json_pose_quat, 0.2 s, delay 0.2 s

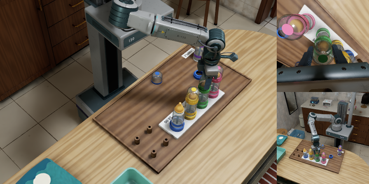R 608 -32 171, 0 0 -100, 79 -61 0, 49. Base. Camera 1181 -906 1260, -49 43 -76, 65 76 1
{"arm": {"position": [0.608, -0.032, 0.171], "rotation": [0.000, 0.897, 0.442, -0.003], "gripper": 0.049}, "base": [0.000, 0.000, 0.000]}

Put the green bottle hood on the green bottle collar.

{"arm": {"position": [0.609, -0.032, 0.163], "gripper": 0.040}}
